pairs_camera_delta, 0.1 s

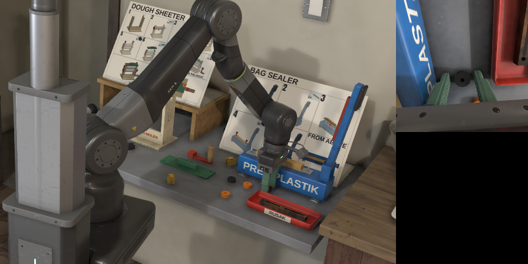R 210 163 1787, -10 91 40, -52 30 -80, 40. Base. Camera 866, 10 -91 -40

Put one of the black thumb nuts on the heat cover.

position x=+0 y=+0 z=+0 grip=-27 | base forward=+0 left=+0 turn_left=+0.0
